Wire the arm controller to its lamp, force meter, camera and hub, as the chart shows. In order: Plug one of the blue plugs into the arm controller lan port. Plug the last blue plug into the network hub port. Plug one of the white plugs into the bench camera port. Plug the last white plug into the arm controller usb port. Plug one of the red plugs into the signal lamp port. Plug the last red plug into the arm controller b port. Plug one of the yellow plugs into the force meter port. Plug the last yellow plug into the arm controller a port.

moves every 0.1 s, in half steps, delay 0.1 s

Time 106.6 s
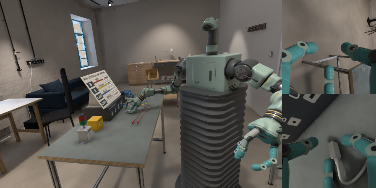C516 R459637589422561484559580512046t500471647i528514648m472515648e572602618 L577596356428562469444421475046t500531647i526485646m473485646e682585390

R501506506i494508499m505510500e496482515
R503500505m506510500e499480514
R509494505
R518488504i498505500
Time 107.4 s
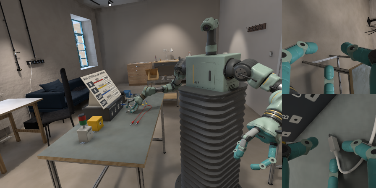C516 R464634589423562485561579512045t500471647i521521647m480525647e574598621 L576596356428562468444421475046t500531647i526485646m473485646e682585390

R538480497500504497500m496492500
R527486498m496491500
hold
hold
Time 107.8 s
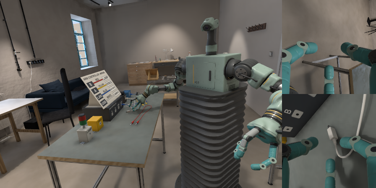C516 R470631588423563487562578511043t500471647i525515647m475516647e580597622 L576596356428562468444421475046t500531647i526485646m473485646e682585390

hold
hold
R494502501500506503500t500505500i496497500m507496500
R487506500500514503500m508495500
R477514500499524504500t500505500i496497500m504497500e487566449
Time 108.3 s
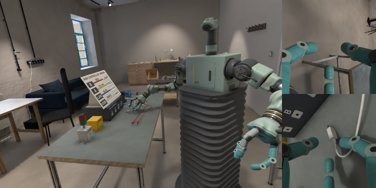C516 R470631588423563488562578510038t500473647i524514647m477513647e580597622 L576596356428562468444421475046t500531647i526485646m473485646e682585390

R470518499499532504500t500505500i495497500m504497500e480580431
R467522500501536506500t500505500i495498500e477588416
R466520498501538506500t500504499i495497498m506497498
R470520499501532506500t500512495i485492492m516491492
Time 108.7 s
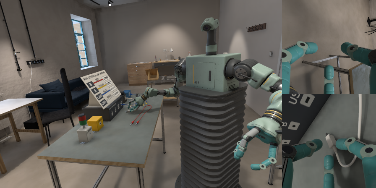C516 R464634589420560502560580499026t500480647i518511647m482510647e577609612 L576596356428562468444421475046t500531647i526485646m473485646e682585390

R478520498499524504500t500501500i499500500m500500501
R487516500500514503500t500498501m496502502
R496514502i505504504m494505504
Ri503502502m497503501
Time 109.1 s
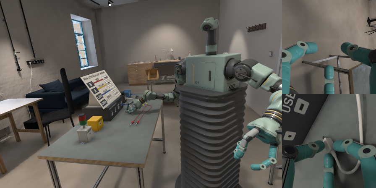C516 R461638589420559512558581491020t500482646i515509646m485508646e574618601 L576596356428562468444421475046t500531647i526485646m473485646e682585390

hold
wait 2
R499500502
R498496503500502500500i502503501m498503501
R495496503500506500500
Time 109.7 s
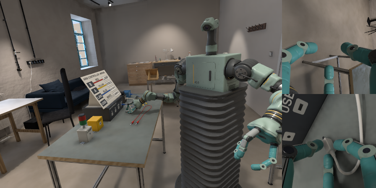C516 R461638589420558513558581491021t500481646i516508646m484508646e573618600 L576596356428562468444421475046t500531647i526485646m473485646e682585390

R493498505500508500500i502503501m498503501
R493502505
R496504505500504500500
R499506504
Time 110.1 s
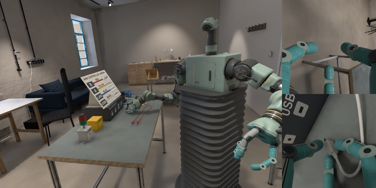C516 R460638589420558516557581489023t500480646i517510647m483510647e572620598 L576596356428562468444421475046t500531647i526485646m473485646e682585390

hold
Rm499503501
hold
Ri502503501m500504501
hold
Rt500502500i499501501m502502501
R499506504t500504500i496499500m504499500
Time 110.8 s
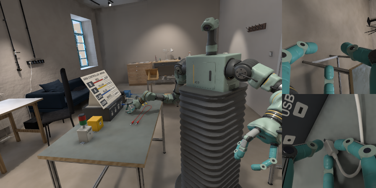C516 R460638589420558517557581489023t500480646i517509646m483509646e572620598 L576596356428562469444421475046t500531647i526485646m473485646e682585390

R499508504t500504500i496498500m504499500
Rt500504500i495498500m505499500
R499506502t500504500i496499500m504499500
Rt500504500i495499500m504500500
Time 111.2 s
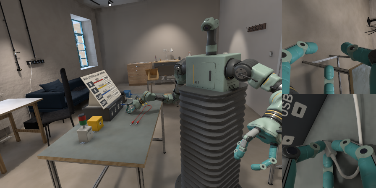C516 R459638589420558517557581489013t500485646i513506646m487506646e572620598 L576596356428562468444421475046t500531647i526485646m473485646e682585390

Rt500503499i495499498m505499498
Rt500516491i479490487m520490487
Rt500527483i467483473m533483474
Rt500531478i463481465m537481466
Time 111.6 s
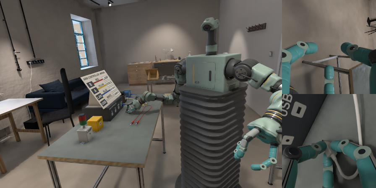C516 R459639589420558517557581489009t500488646i511504646m489504646e572620598 L576596356428562468444421475046t500531647i526485646m473485646e682585390

Ri464481466m536482467
R502502501498500499500t500525483
Rt500491500i471485477m529485478
Rt500485500
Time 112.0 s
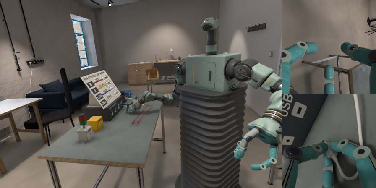C516 R459639589420558517557581489006t500489645i511503646m489504645e572620598 L576596356428562468444421475046t500531647i526485646m473485646e682585390

Rt500486499i470487477m529487478
Rt500490499i470494480m528494481
Rt500501500
Rt500509500i471498481
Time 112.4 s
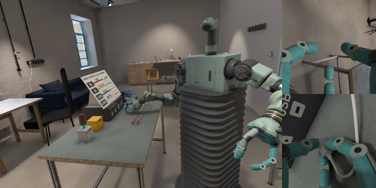C516 R459639589421559517557581488019t500472644i511494644m489495643e572620597 L576596356428562468444421475046t500531647i526485646m473485646e682585390

hold
hold
Rt500505499i475497484m525497485
hold
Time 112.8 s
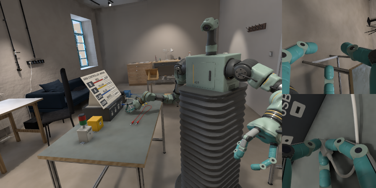C516 R459639589421559517557581488015t500477646i511496644m489496644e572620598 L576596356428562468444421475046t500531647i526485646m473485646e682585390

hold
R502494501
R502486501
R503474502502500501500e494500501
R505462504504500501500e493500502
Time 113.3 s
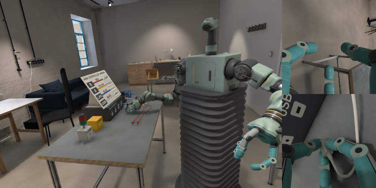C516 R459638589421559516557581488015t500477646i511496644m489496644e572620598 L576596356428562468444421475046t500531647i526485646m473485646e682585390

R509452502512500501500
R516448500522500502500
R525448497536500503500
R532452495546500503500
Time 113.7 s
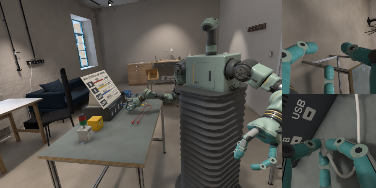C516 R460632589420557520557582493015t500477646i511496644m489496644e571620598 L576596356428562468444421475046t500531647i526485646m473485646e682585390

R539456495556502500500
R541458496561502500500e508512481
R538460497564502497500
R532464498565500495500
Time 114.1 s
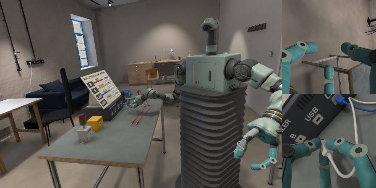C516 R466624589420549536557581517015t500477646i511496644m489496644e572621597 L576596356428562468444421475046t500531647i526485646m473485646e682585390

R517472501566500491500
R502482504565500488500
R483490509564502487500
R467498512564502484500
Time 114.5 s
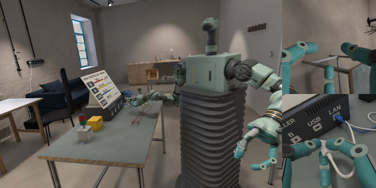C516 R470619589422536552560566545015t500477646i511496644m489496644e570621596 L576596356428562468444421475046t500531647i526485646m473485646e682585390

R455502515562500483500
R452506516562500480500
R449512516559500480500
R452518516554500479500
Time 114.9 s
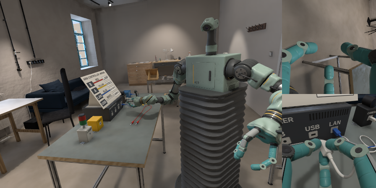C516 R463619591425522563566539564015t500477646i511496644m489496644e561619598 L576596356428562468444421475046t500531647i526485646m473485646e682585390

R450528515548500481500
R453536514542500482500
R457540512534500486500
R464540510527500488500
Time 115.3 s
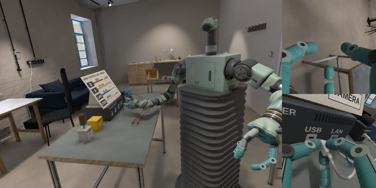C516 R455623594428511568569511571015t500477646i511496644m489496644e551616599 L576596356428562468444421475046t500531647i526485646m473485646e682585390

R474532507517500491500
R483524505511500493500
R492512504505498497500
hold
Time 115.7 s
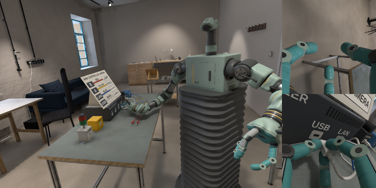C516 R450629595429507570570497572015t500477646i511496644m489496644e546615597 L576596356428562468444421475046t500531647i526485646m473485646e682585390

hold
hold
R498500503
R495502506500496500500
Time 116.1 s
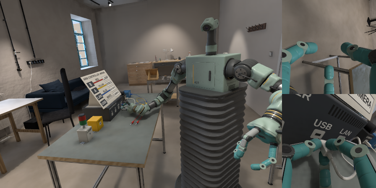C516 R449630595428506569569496572015t500477646i511496644m489496644e546614598 L576596356428562468444421475046t500531647i526485646m473485646e682585390

R489504511500492500500
R488504516500490500500
R483504515497490500500
R482502514
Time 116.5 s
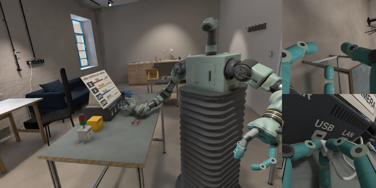C516 R447631597425506566566496575015t500477646i511496644m489496644e545612600 L576596356428562468444421475046t500531647i526485646m473485646e682585390

R481500511
R482500506500498500500
R486498505
R490498503
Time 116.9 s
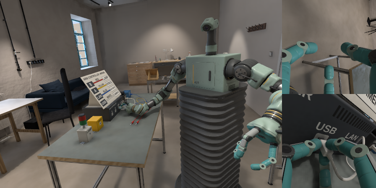C516 R444631598424507564564497576015t500477646i511496644m489496644e544610602 L576596356428562468444421475046t500531647i526485646m473485646e682585390

R492498504
hold
hold
R496498502
R497498500
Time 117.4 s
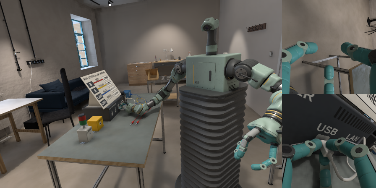C516 R444631598424507564564496577014t500478646i511496644m489497644e543610601 L576596356428562468444421475046t500531647i526485646m473485646e682585390

hold
R493498502
hold
hold
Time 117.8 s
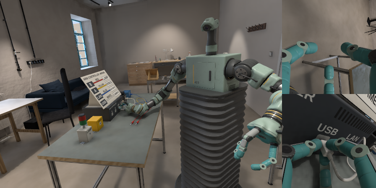C516 R444631598424507564564496577014t500478646i511497644m489497644e543610601 L576596356428562468444421475046t500531647i526485646m473485646e682585390

hold
R493498505
R491498505
hold
R489498507
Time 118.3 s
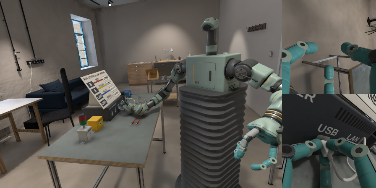C516 R443631598424507564564496577014t500478646i511497644m489497644e543610601 L576596356428562468444421475046t500531647i526485646m473485646e682585390

hold
hold
hold
R488498506
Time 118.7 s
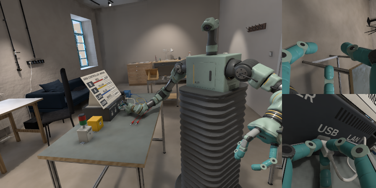C516 R443631598424507564564496577014t500478646i511497644m489497644e542610601 L577596356428562469444421475046t500531647i526485646m473485646e682585390

R485498506
R481498508
R477498510
R478498508
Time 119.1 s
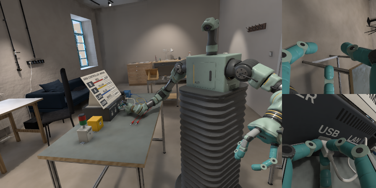C516 R442631598424507564564496577013t500479646i511497644m489497644e542610601 L577596356428562469444421475046t500531647i526485646m473485646e682585390

R480498510
hold
hold
Ri478494487
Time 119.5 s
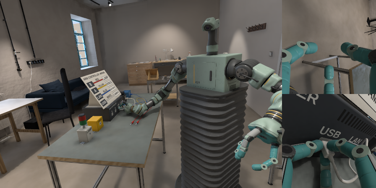C516 R442631598423507564564496577012t500480645i510499644m489498644e541610601 L577596356428562469444421475046t500531647i526485646m473485646e682585390

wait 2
R497496508
R508496506
R511496506
hold
Rt500503499
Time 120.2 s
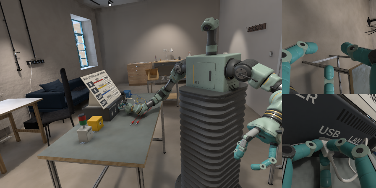C516 R442631598423507564564496577013t500479646i511498644m489497644e542610601 L576596356428562468444421475046t500531647i526485646m473485646e682585390

hold
Ri477496487m525496485
hold
R503496502t500502499i488497494m513497493
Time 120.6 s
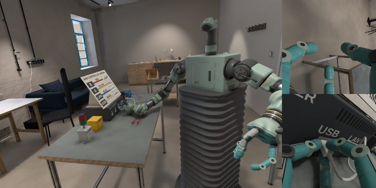C516 R442631598423507564564497577014t500478646i511497644m489497644e542610602 L576596356428562468444421475046t500531647i526485646m473485646e682585390

R500498503t500501500i499500500m501500500
R498498503t500499500i501501500m499501500
Rt500497500i502502500m498502500
Ri502502500
hold
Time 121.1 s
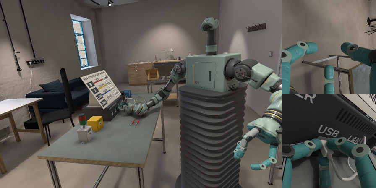C516 R442631598424507564564496577017t500477646i513497644m487497645e542610601 L576596356428562468444421475046t500531647i526485646m473485646e682585390

Rt500497501i501501500m499502500
Rt500496501
R500498503t500493501i503503500m496505500
R502496501t500484501i512512501m483515501
R506496499t500481502i512514502m480518502
R512496494t500480502i510512502m479519501
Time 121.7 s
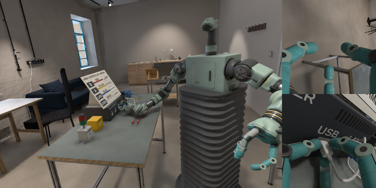C516 R442631598424507564564496577022t500475644i517502644m485500644e542610601 L576596356428562468444421475046t500531647i526485646m473485646e682585390

R517498491t500481503i505507502m483518501
R524498483t500484502m486514500
R530496475496500502500t500488502i501502500m489510500
R532486472491504505500m492505501
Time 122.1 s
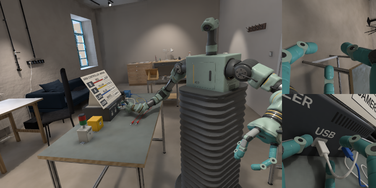C516 R445629597424507564564496577055t500459646i526514647m471521645e543610602 L576596356428562468444421475046t500531647i526485646m473485646e682585390

R532476472483506509500t500508501i500501500m495503501
R530458475472512513500t500514500m499500501
R525444481461514518500t500515499m506492501
R520434488454516523500m508490501
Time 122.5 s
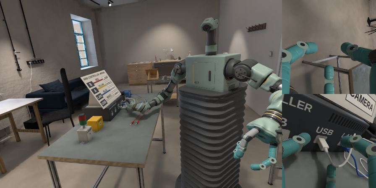C516 R449626592425509566566505575061t500460648i527515647m464526646e547614599 L576596356428562468444421475046t500531647i526485646m473485646e682585390

R513430493452512529500m508490500
R505428494458504534500t500502500m508493499
R496428492469492537500m506495499
R488432486482476539500m502499500
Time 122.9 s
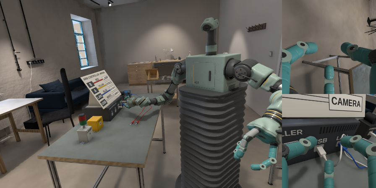C516 R452615590428516567568533565047t500469646i527515647m472516647e548618594 L576596356428562468444421475046t500531647i526485646m473485646e682585390

R482436478492462542500
R480444464498452542500m499501500
R480450451499444537500
R484458436499440530500
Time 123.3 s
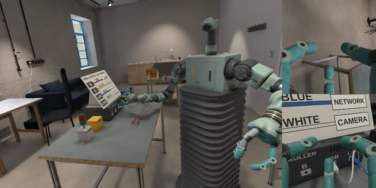C516 R449604586415502553546552572044t500470647i527515647m475515647e550612603 L576596356428562468444421475046t500531647i526485646m473485646e682585390

R488466427499436524500
R494478417498434516500
R499488413495432509500
R506498408493430499500
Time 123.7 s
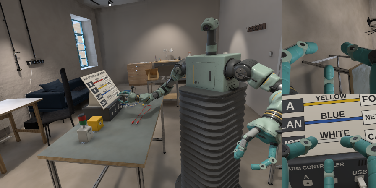C516 R446597574403488520510557581045t500470647i527515647m474515646e549600615 L576596356428562468444421475046t500531647i526485646m473485646e682585390

R512506410493432492500
R518516410491432485500
R522522413492434478500
R526528419491438473500
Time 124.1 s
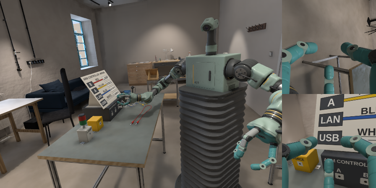C516 R447598557402490482480561577045t500470647i527515647m474515646e546587622 L576596356428562468444421475046t500531647i526485646m473485646e682585390

R526532424490440467500
R530534432490444461500
R531534438491448457500
R534532448491452453500
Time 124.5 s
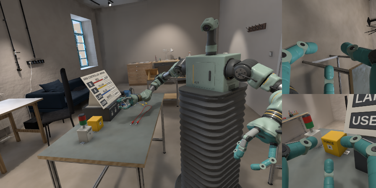C516 R451604543414504449466570563045t500470647i527515647m474515646e541577626 L576596356428562468444421475046t500531647i526485646m473485646e682585390

R533528455493456451500
R531524463494462447500
R531516471495466445500
R529508477494468442500
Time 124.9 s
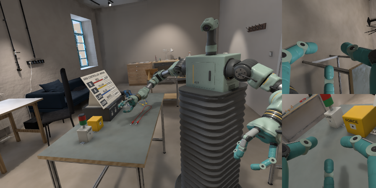C516 R457610534434523429473582551045t500470647i527515647m474515646e538571626 L576596356428562468444421475046t500531647i526485646m473485646e682585390

R529500482493470441500
R530488488494474439500
R532478495497476439500
R538476507501478440500
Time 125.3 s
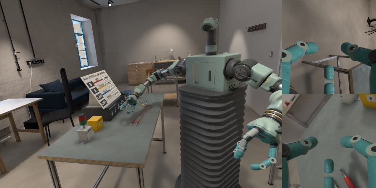C516 R462612530457538418493589545045t500470647i527515647m474515646e534567626 L576596356428562468444421475046t500531647i526485646m473485646e682585390

R542480521506480447500
R548502540512486461500
R546528554520492478500e530506516
R541558561525500494500e543532516
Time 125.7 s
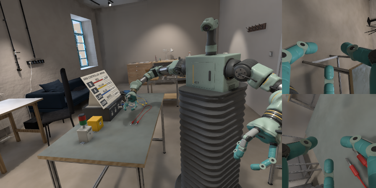C516 R469610532480550415516587547045t500470647i527515647m474515646e531559626 L576596356428562468444421475046t500531647i526485646m473485646e682585390

R532580556525504504500e546544513
R521586542519506508500e531536506
R512580527513506505500e513524500
R505560514508504503500e501518496
